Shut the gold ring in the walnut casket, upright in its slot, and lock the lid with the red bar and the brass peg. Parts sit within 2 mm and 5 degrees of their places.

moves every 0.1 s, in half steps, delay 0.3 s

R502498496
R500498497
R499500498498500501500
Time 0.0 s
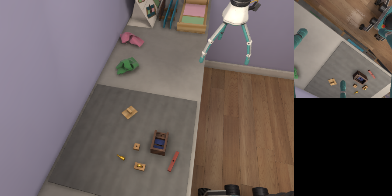C553 R570633405501600500490500401175t500404700i583548700m417548700e654586416

R497506503497502503500
R494514505493504504500
R490524506488504505500e497550524
R485532507484506506500
R477542507480506507500e486578533
R470550505478506508500e480588535
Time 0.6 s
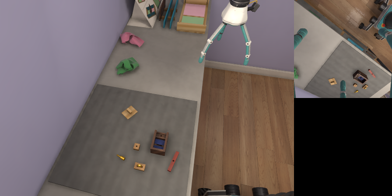C553 R569634406500600498489498401175t500404700i583548700m417548700e654588416

R460558500475506508500e471600536
R449564494475504508500e461604534
R437568483473502508500e448610532
R424572471471500506500e431612528
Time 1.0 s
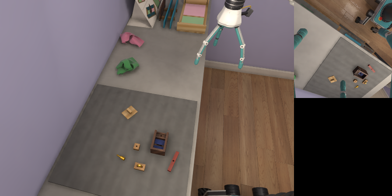C553 R566640407496599488486488402175t500404700i583548700m417548700e653598421

R412572454471498506500
R401572438471496504500
R392568422474492504500e390600505
R385562404476488503500e376592494
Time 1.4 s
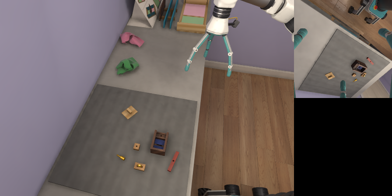C553 R557651404491596473485472405175t500404700i583548700m417548700e645615426

R379552385480486501500e368572485
R377542368484484500500e356560474
R378538354489484496500e348546462
R382532348493488492500e345530449
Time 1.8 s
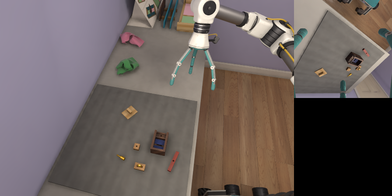C553 R540663393491591459489458410175t500404700i583548700m417548700e628632428

R389528345502496487500e344510439
R397524345510502484500e347492431
R406520349520506483500e354474423
R415512354524508485500e361458417
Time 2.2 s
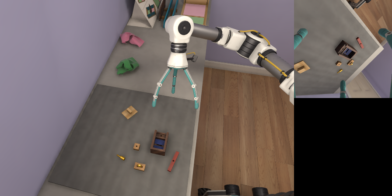C553 R521670371497587451496451413175t500404700i583548700m417548700e603641422

R426506363531508489500e374446413
R436500375533508492500e389438411
R441496390536510498500e403432410
R449490404535510501500e418430412
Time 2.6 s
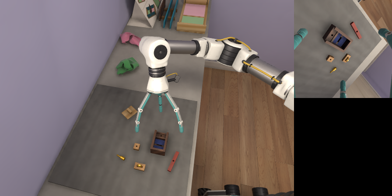C553 R505674348505590458490458410175t500404700i583548700m417548700e579638410

R456486416535510504500e431430417
R464486431534510505500
R467486444529510506500e454440432
R472484455525510507500
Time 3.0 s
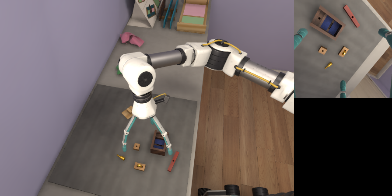C553 R495674330507596475484476404175t500404700i583548700m417548700e562627395

R478482466522508507500e476452452
R486486475518506508500
R490490482512504505500
hold
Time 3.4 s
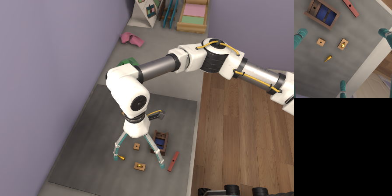C553 R489673322504600491480492402175t500404700i583548700m417548700e553617383

hold
hold
hold
hold
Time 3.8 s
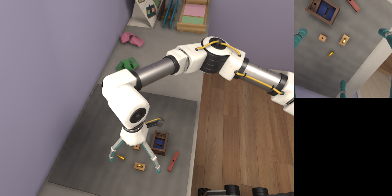C553 R487671319501600499477499403175t500404700i583548700m417548700e551613378

hold
R503496495
hold
hold
R503496497
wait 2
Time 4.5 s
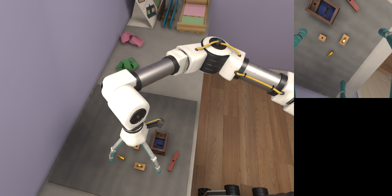C553 R487671319501600499477500403175t500404700i583548700m417548700e551613378

R503500497t500503500i497499500m503499500
R502506496t500509500i492496500m508496500
R502516496t500512500i490494500m510494500
R499524496t500511500i491494500m509494500
R499530496t500511500i491494500m509494500
R499534496501500502500t500511500i490495500m510495500
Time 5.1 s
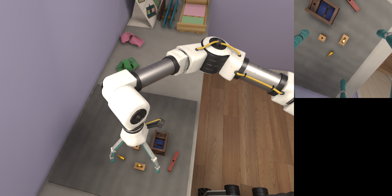C553 R487671318501600499477500403166t500410700i577545700m423545700e551613378

R500538494t500511500i490495500m510495500
R500540494t500511500i490495500m510495500
R499540493t500511500i491494500m509494500
R499538493t500511500i491494500m509494500
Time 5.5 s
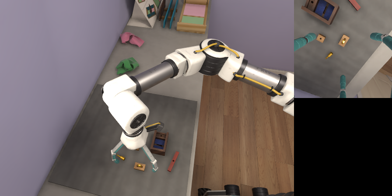C553 R486676318500600500477500403137t500425700i565538700m435538700e551615378

R499540493t500511500i490494500m510494500
R500540494t500511500i490494500m510494500
R499540496503502500500t500511500i490494500m510494500
R499538496t500512500i490494500m510494500
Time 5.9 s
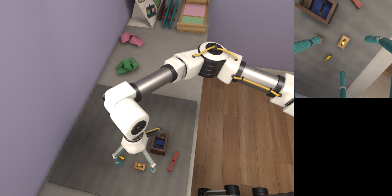C553 R486683317500600500477500403109t500440700i553531700m447531700e550618378

R500536494t500512500i490494500m510494500
R500534494500500500500t500512500i490494500m510494500
R500526494t500512500i489494500m511494500
R499518496t500512500i489494500m511494500
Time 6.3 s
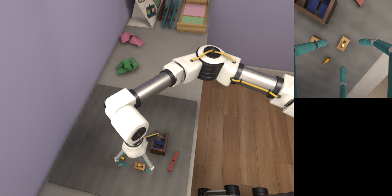C553 R486690317500600501476501403080t500455700i541523700m459523700e550621378

Rt500513500i489494500m511494500
Rt500512500i489494500m511494500
Rt500505499i494497499m506497499
R503498497t500516495i480488493m520488493
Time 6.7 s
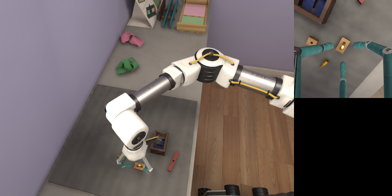C553 R485694317500600501476501403049t500470700i528516700m472516700e549623377

Rt500502500i497498500m503498500
Rt500509498i489494497m511494497
Rt500493503i507504504m493504504
Rt500496501i505503502m495503502
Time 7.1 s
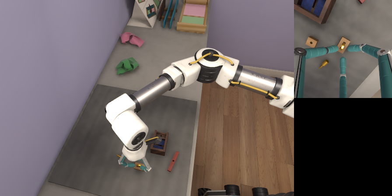C553 R485694316500600501476501403014t500486697i511507696m489507696e549624377

hold
hold
hold
R502498499499498498500t500504500i497498500m503498500
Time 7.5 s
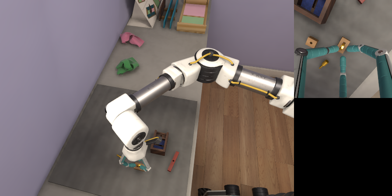C553 R485695316500600501476501403023t500481699i515509699m485509699e549624377

R502498499497494497500t500509498i488493496m512493496
R502500499496486493500t500501500i498499500m502499500
R500502500495480488500t500505499i493496498m507496498
R500502500493476485500t500498501i504502502m496502502
R498502501491472484500t500499501
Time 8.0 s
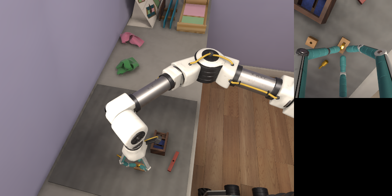C553 R485695317501600500478500402011t500487698i510506698m490506698e549624377

R498502501490472482500
R498504501490470482500
R498504501490470482500i501501500m499501500
R499504498490470482500
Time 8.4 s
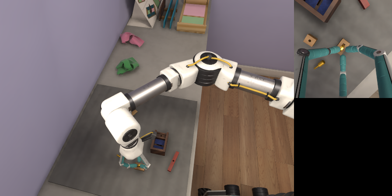C553 R486695317510599497491497400015t500485699i512507699m488507699e548626375

R500502500491472484500
R499502498491472484500
R499504498491472484500
R499504498491474484500
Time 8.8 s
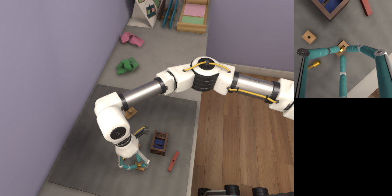C553 R486696317520598493507492401018t500485700i513508699m487508699e546628371

R500504497492478488500
R502500499495484491500
hold
hold
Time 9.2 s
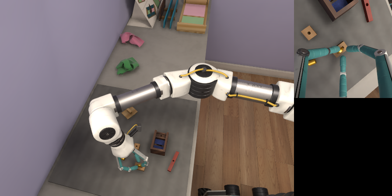C553 R486697317529595492519486403018t500485700i513508699m487508699e543629365

R503498497
hold
hold
hold
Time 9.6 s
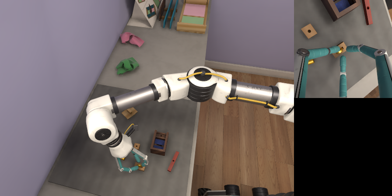C553 R486697317534594492525483405018t500485700i513508699m487508699e542630362

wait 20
R502500499
R502502499
R502506499
R503508497
R503510497
R502510499
R502510499
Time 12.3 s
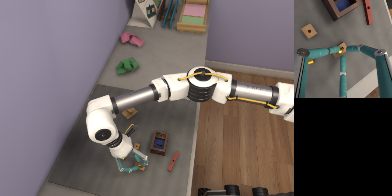C553 R486698317534594492525483405018t500485700i513508699m487508699e542630362

R502508499500498500500
hold
hold
hold
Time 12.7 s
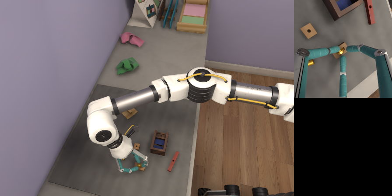C553 R486699317534594492525483405018t500485700i513508699m487508699e542631361

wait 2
R503496497t500503500i498499500m502499500
Rt500505500i496498500m504498500
Rt500505500
Rt500504500i496497500m504497500
Rt500503499i497498499m503498499
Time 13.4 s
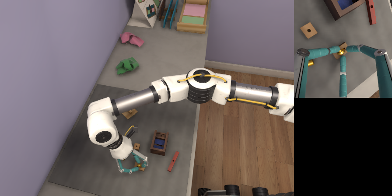C553 R486700317534594492526483405017t500485700i513508699m487508699e542632361

Rt500507498i491495497m509495497
hold
Rt500506498m507494497
Rt500506498i497498499
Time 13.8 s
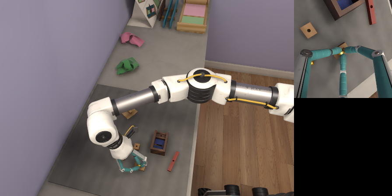C553 R486700317534594492526483405006t500491700i508505699m491505699e542632361

Rt500505498i499499499m505493497
Rt500504499i501500500m504494498
hold
Ri499500500m504494498
Rm503494498
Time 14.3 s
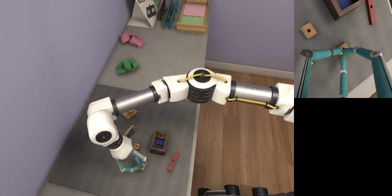C553 R486700317534594492526483405001t500492699i504502698m493506699e542632361

hold
hold
R502496499
R502494499m504493498
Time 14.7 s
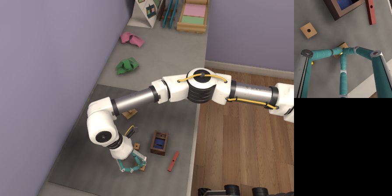C553 R486700317534594492526483405001t500492699i504502698m493505699e542632361

R502490499
R503486497
R503482497
R504480499
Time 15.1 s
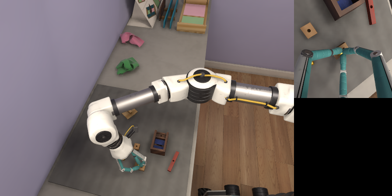C553 R486700317534594492526483405001t500492699i504502698m492505699e542632361

R503476500i499499500m505495498
R503472500
R503470500
R504470499
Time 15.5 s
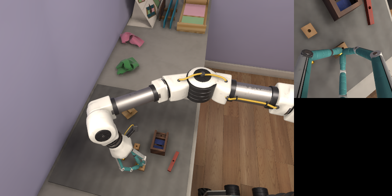C553 R486698317534594492526483405001t500492699i503502697m492504699e542631361

R507464502t500503499i501501500m504496498
R510456505500502500500
R514454509m504497498
R518456511t500504499m505496498
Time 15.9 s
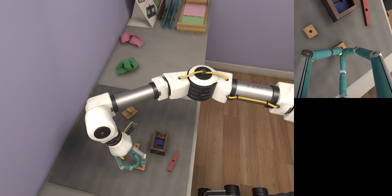C553 R486694318534594492526483405001t500492699i503502698m492505699e542629362

R524468519t500505498i498499499m506494497
R529480525t500506498i497498499m506493497
R537488534e522492550
R543492540m507492496
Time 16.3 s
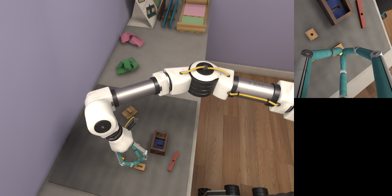C553 R487687319533594492525483405002t500492699i504503698m492505699e543626364

R548494546t500505498i499500500m506493497e534480563
R550496549t500504498i500501500m505493497
R550496549
R551498546t500505498
